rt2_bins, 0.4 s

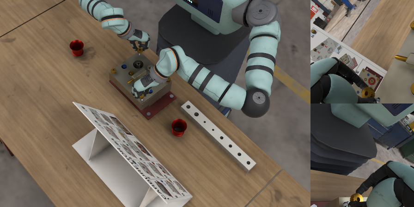R 332 -84 943, 0 0 -100, -68 73 0, 7, tips 13 26 104, 13 53 105, 5 37 56. L 480 53 939, 0 0 -100, -91 42 0, 7, tips 13 -26 104, 14 -53 105, 6 -38 52. Base. Camera 1057 512 2143, -42 -29 -86, -65 76 6

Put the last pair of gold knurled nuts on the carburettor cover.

0 128 128 124 128 128 128 255 128 128 128 128 128 128 128 128 128 127 130 126 128 128 128 255 128 128 128 128 128 128 128 128 128 128 128 128
